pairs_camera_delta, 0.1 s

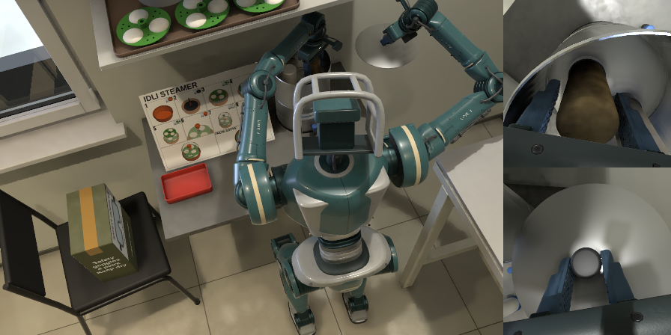R 443 -416 1567, -19 12 98, 82 -53 22, 31. L 215 -346 1688, 11 53 84, -64 69 -35, 59. Base. Camera 1491, -11 -52 -84

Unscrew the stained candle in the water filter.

R: position x=+0 y=+0 z=-1 rotation rx=+0.0 ry=-0.1 rz=-0.1 grip=-31 | L: position x=-1 y=+0 z=+0 rotation rx=+3.2 ry=+15.2 rz=+24.5 | base forward=+0 left=+0 turn_left=+0.0
